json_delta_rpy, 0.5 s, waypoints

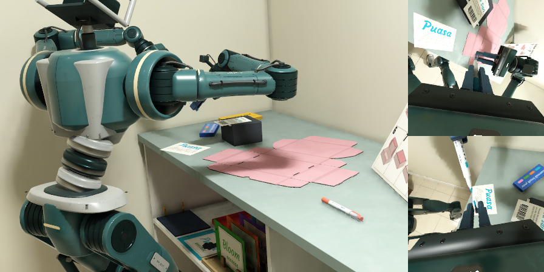R 422 -47 966, 0 71 -71, 100 0 1, 12. L 424 48 1047, 1 -71 -71, 0 -71 71, 12. Base. Camera -1059 -1162 1338, 78 57 -25, 58 -81 -8

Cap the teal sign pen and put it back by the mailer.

{"right": {"position": {"x": -0.3, "y": -0.7, "z": -0.9}, "rotation": {"roll": 0.1, "pitch": 0.1, "yaw": -0.2}, "grip": 0.00}, "left": {"position": {"x": 0.7, "y": -9.8, "z": -9.2}, "grip": 0.00}}
